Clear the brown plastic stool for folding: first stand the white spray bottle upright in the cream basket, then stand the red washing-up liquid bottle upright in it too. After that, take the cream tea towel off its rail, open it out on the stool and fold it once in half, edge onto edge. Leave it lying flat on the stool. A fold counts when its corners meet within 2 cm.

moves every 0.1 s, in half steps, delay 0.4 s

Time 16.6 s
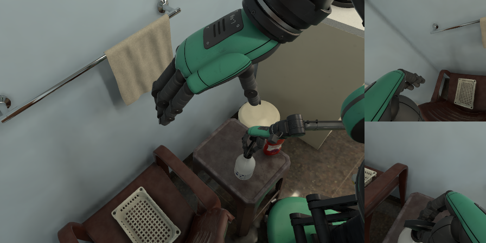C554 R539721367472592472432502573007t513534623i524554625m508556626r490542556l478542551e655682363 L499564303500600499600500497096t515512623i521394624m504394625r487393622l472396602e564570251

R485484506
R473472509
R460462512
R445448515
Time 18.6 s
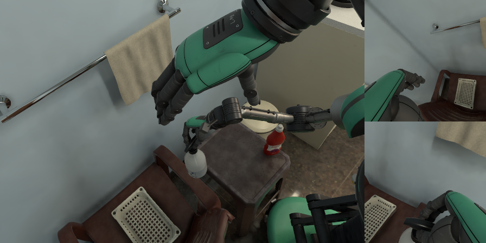C554 R479686355476592470424502565007t515533624i525555625m506555625r490543556l478542551e576687374 L499564303500600499600500497096t515512623i521394624m504394625r487393622l472396602e564570251

R433520426499494504500
R436528429e458476456
R441532430499496502500e457466474
R442538431e456456485
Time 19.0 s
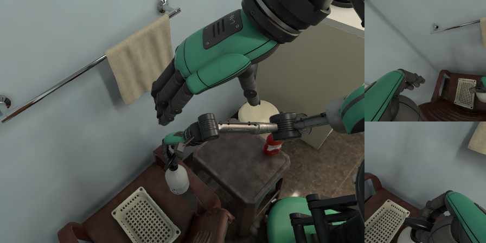C554 R462687339479592468421503561007t516533624i526555625m505555625r490543556l478542551e562682363 L499564303500600499600500497096t515512623i521394624m504394625r487393622l472396602e564570251

R444538432499496502500e455450482
R446538436e460454463
R449534439
R455530444498498503500
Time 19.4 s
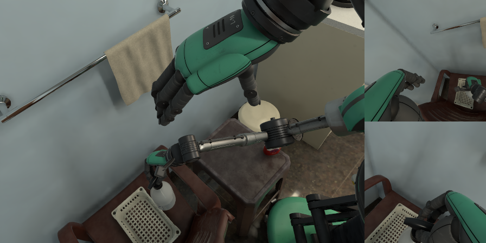C554 R450693327479592468419502559007t516533624i526555625m505554625r490543556l478542551e555678358 L499564303500600499600500497096t515512623i521394624m504394625r487393622l472396602e564570251

R463524453t507536482i493483491
R476516466499498502500
R486510476
hold
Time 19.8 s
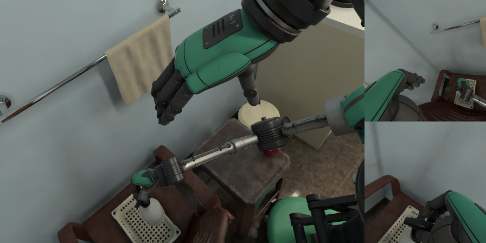C554 R437702313480592468418502557007t516533624i526555625m505554625r490543556l478542551e545666347 L499564303500600499600500497096t515512623i521394624m504394625r487393622l472396602e564570251

hold
R501496498
hold
hold
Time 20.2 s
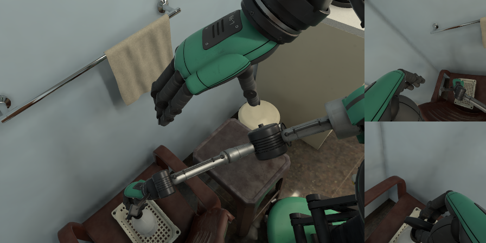C554 R432705307480592467417502556007t517533624i524555625m504554625r490543556l478542551e542662341 L499564303500600499600499497096t515512623i521394624m504394625r487393622l472396602e564570251

R501498498
R501508498e501514498 L500508500e496510499
R502522501t505536482i495481491m501484490e500536497 L497522500e490524497
R502540501e498564499 L493540499500500497500e483540496
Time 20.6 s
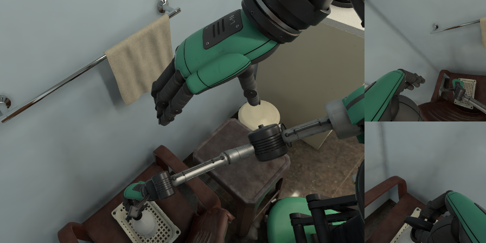C554 R432705307480592467417502556007t517533624i524555625m504554625r490543556l478542551e542661340 L499564303501600499600499497096t515512623i521394624m504394625r487393622l472396602e564570251

R500550500498500499500e498574499 L493550499e480546487
R498556499e497576498 L496556499e477548477
R500552500500500500500e497576498 L501550498e479548478
R501542498e496574499 L504544498e480548489
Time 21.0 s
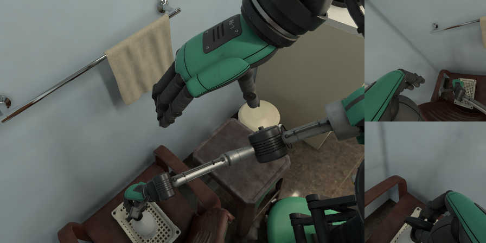C554 R432709307480592467417502556007t516533624i527555625m504554625r490543556l478542551e543668340 L499568303501600499600499497096t515512623i521394624m504394625r487393622l472396602e561574250

R503534500500500500500e494572501 L503538500e486548499
R502536501e494572501 L502540501e486548502
R502540501e494574501 L502542501e486550502
R500540500t506538481i491483491m501484491e493574499 L501542498e484550500
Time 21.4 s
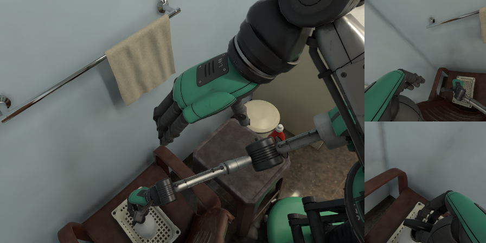C554 R432721307481592467417503556007t515532624i528552624m504554624r490543556l478542551e542684340 L497579303502600499600498497096t515512623i521394624m504394625r487393622l472396602e557585246

R500540500e494574498 L501542498e486550499
R501536498e494572495 L506540499e486550502
R501534498e495572493 L506538499e483554505
R500532500e493572492 L506538499e475560508
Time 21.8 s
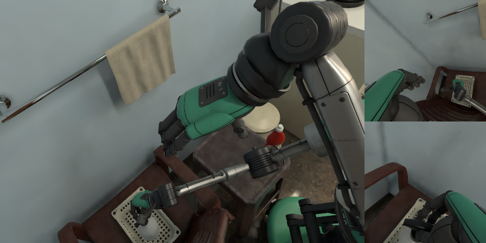C554 R432729307481592466417503556007t515531624i528552624m504554624r490543556l478542551e542696340 L497587303502600499600498497096t515512623i521394624m504394625r487393622l472396602e554592246

R500532500e493572489 L503542500e468566508
R500522500e493572487 L490548500500500497500e470566512
R500508500500500503500e491562485 L483544499501500496500e484554520
R500494503e496536486 L490524500e493530515
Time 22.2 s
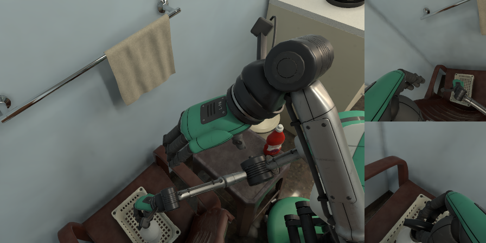C554 R432739307481592466417503556007t515532624i526553624m506555625r490543556l478542551e540715339 L497597303501600499600499497096t515512623i521394624m504394625r487393622l472396602e549606246

R502490501t508538481i493481490e500508490 Le499508504
hold
L503500500
Ri496482490
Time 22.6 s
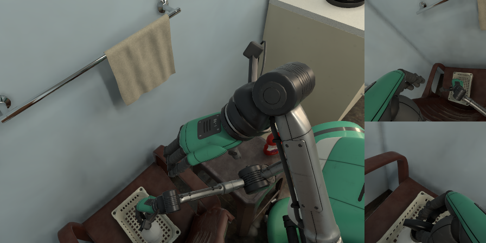C554 R432744307480592467417502556007t515532624i526553624m506554625r490543556l478542551e539728336 L495606303503600500600497497096t515512623i521394624m504394625r487393622l472396602e545617249

hold
R500498500
Rt506537481i493480489
hold
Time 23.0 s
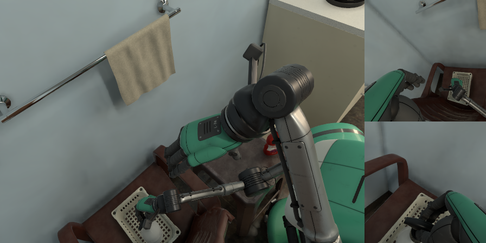C554 R432742307479592467417502556007t516533624i522555625m505554625r490543556l478542551e539727335 L496605303503600500600497497096t515512623i521394624m504394625r487393622l472396602e546617249

hold
Ri496481491
hold
hold
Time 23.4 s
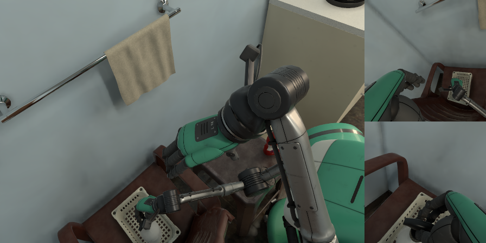C554 R432742307480592467417502556007t516533624i525554624m506554625r490543556l478542551e539727335 L495606303503600500600497497096t515512623i521394624m504394625r487393622l472396602e546617249

hold
hold
Rt505536482i497480490
hold
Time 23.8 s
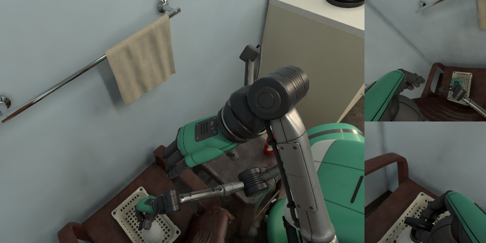C554 R432743307480592467417502556007t516533624i523555625m505555625r490543556l478542551e539727335 L495606303503600500600497497096t515512623i521394624m504394625r487393622l472396602e545617249

hold
R499502502
R498508503e497498513
R493516505e494498526
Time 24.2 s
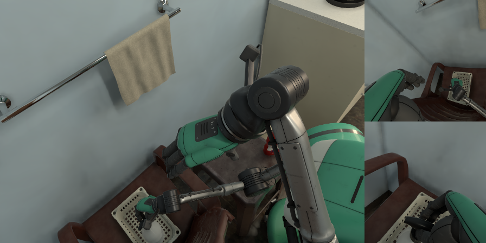C554 R432743307480592467417502556007t516533624i522556625m505555625r490543556l478542551e539727335 L495606303503600500600497497096t515512623i521394624m504394625r487393622l472396602e545617249

R492520507e492496529
R493522505e494498523
R496516502t504535482e499498517
R501512498e500500513
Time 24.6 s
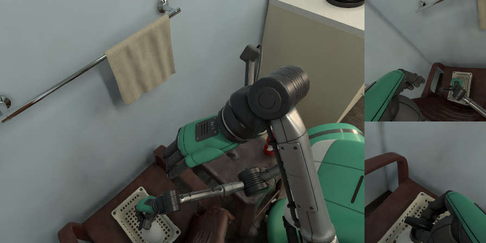C554 R431744307480592467417502556007t516533624i522556625m505555625r490543556l478542551e538727338 L495606303503600500600497497096t515512623i521394624m504394625r487393622l472396602e545617249

R505516497t502527489i499485493m500487493e501502511
R504518498t501510497i500495498m500496498e501504508
R502516501t500499500i499501500m500501500
Ri498502500m499502500
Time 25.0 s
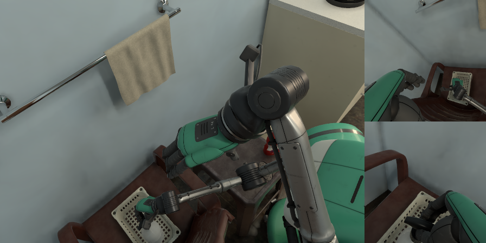C554 R430747308479592467417501556007t516533624i522556625m505554625r490543556l478542551e537726341 L495606303503600500600497497096t515512623i521394624m504394625r487393622l472396602e545617249

Rt500499500i499502500m499502500
Rt499499499i500503500m500502500
Rt499496499i500506500m500507500r500499501l500499501
Rt498491500i500511500m500513500r500499502
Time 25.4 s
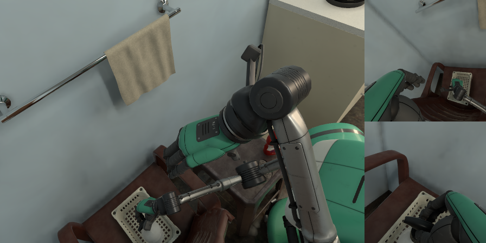C554 R430748307479592466417501556010t517531624i522557625m506555625r490543556l478542551e537726343 L495606303503600500600497497096t515512623i521394624m504394625r487393622l472396602e545617249

Rt498484500i501516500m500517500r500498506l501498505
Rt498484500i501514500m501514500r500499504l501499503
Rt499489500r500497504l501499506
Rt499496500i501503500r500499505
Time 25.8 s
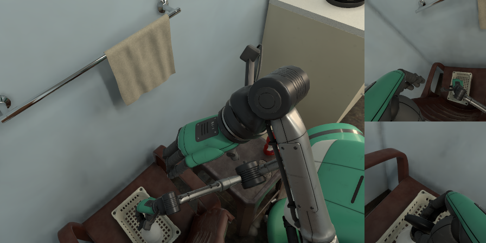C554 R430749307480592467417502556019t517527623i522561625m505560625r490543556l478541551e537726343 L495606303503600500600497497096t515512623i521394624m504394625r487393622l472396602e545617249

Rt500504501l500499504
Rt501506501r500501503l500500502
hold
Rr500500501
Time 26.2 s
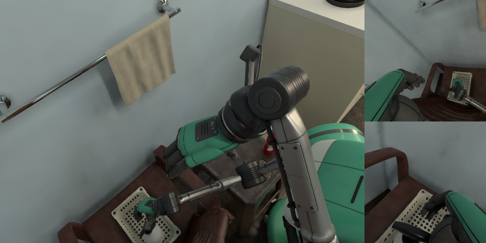C554 R430750307480592467417502556050t515511624i523576625m506576625r490541561l478540555e537726343 L495606303503600500600497497096t515512623i521394624m504394625r487393622l472396602e545617249

hold
R500498500t500501500
R502486501e496494512
R503472502t500502499e488488524
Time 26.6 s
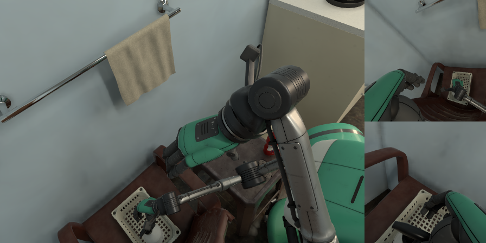C554 R430750307480592467417502556047t515515625i524577625m506577625r490540566l478539559e537726343 L495606303503600500600497497096t515512623i521394624m504394625r487393622l472396602e545617249

R506452505t500501500e483480535
R508440506e479472539
R506444505t500501500e479470537
R505460504e484474530
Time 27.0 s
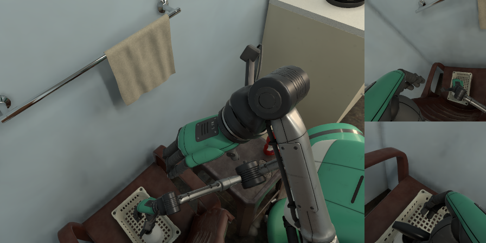C554 R430748307480592467417502556046t515515625i524577625m506577625r490540566l478539560e536725345 L495606303503600500600497497096t515512623i521394624m504394625r487393622l472396602e545617249

R503482502t500500499
R499492502t500499500
hold
hold
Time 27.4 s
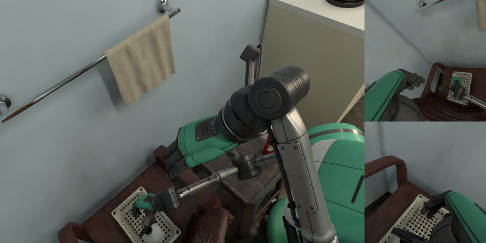C554 R432738308479592467418502556046t515516625i524577625m506577625r490540566l478539560e533721351 L495606303503600500600497497096t515512623i521394624m504394625r487393622l472396602e545617249

R503496500 L503498500
R503486500e506494492 L506488499e507488501
R500468500500500503500e512478482 L510472500499500502500e513472500
R500450500e518456474 L513454500e517454498
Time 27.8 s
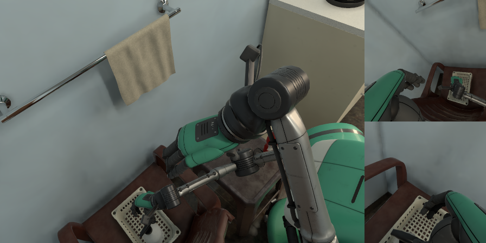C554 R432736309480592467417502556046t515516624i524577625m506577625r490540566l478539560e532719353 L495606303503600500600497497096t515512623i521394624m504394625r487393622l472396602e545617249

R503442500e521442471 L512444502500500503500e518444499
R503438500502500501500e519436469 L504440501e525442510
R500444500e518438474 L500446500e524446512
R499454502500500500500e516438480 L499452502e518450507
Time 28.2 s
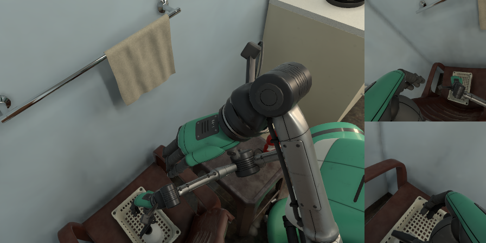C554 R431733309479592467417502556046t515516624i524577625m506577625r490540566l478539560e533717351 L495603303503600499600497497096t515512623i521394624m504394625r487393622l472396602e547614249

R499460502e517438482 L497458500e511450499
R501460498e515436484 L500458500e512450497
R501460498e515438484 L498458499e511452499
R500458500e515436484 L497458500e513452506
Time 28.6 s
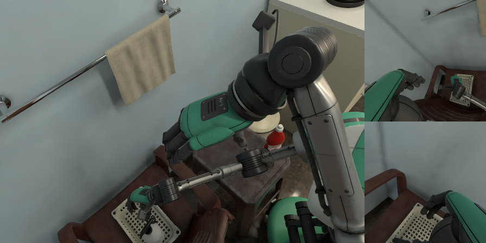C554 R432720309478592467417500556046t515516624i524577625m506577625r490540566l478539560e537704345 L497591303502600500600498497096t515512623i521394624m504394625r487393622l472396602e552602251

R500462500e514436486 L497460500e512454502
R502464501e512436484 L497460500500500500500e513454506
R502464501e514436483 L496462499e511456506
R500466500500500500500e512434482 L494464501e511456506
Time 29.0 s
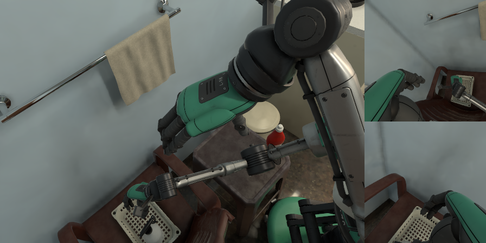C554 R432710309478592467417501556046t515516624i524577625m506577625r490540566l478539560e540688340 L497581303502600500600498497096t515512623i521394624m504394625r487393622l472396602e556590252

R501476498e512434482 L494472501500500500500e503460492
R500490500501500498500e510450485 L494486501e497470488
R500502500e504476488 L494498501501500498500e496488492
hold
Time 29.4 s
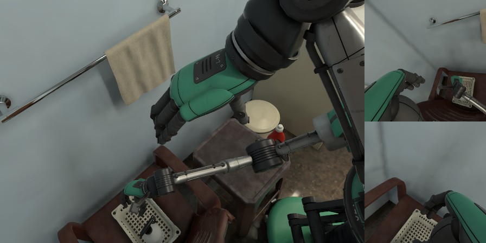C554 R432702309478592467417501556046t515516624i524577625m506577625r490540566l478539560e543674337 L496573303502600499600498497096t515512623i521394624m504394625r487393622l472396602e558580253

L497500500
hold
hold
R513492510t500497500i500503500m500504500e505512517
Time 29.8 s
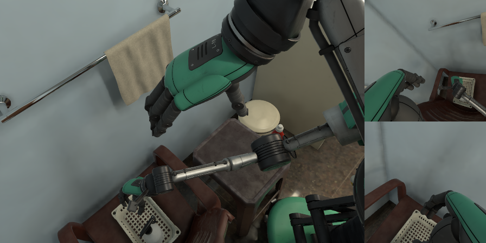C554 R432701309480592467417502556046t515516624i524577625m506577625r490540566l478539560e544668335 L495571303503600500600497497096t515512623i521394624m504394625r487393622l472396602e558577251

R523494523503498500500e511526537
R539494544507494501500e519538566 L500498500
R552492560510490500500t500499500e526540595
R570490576511488499500e540540611
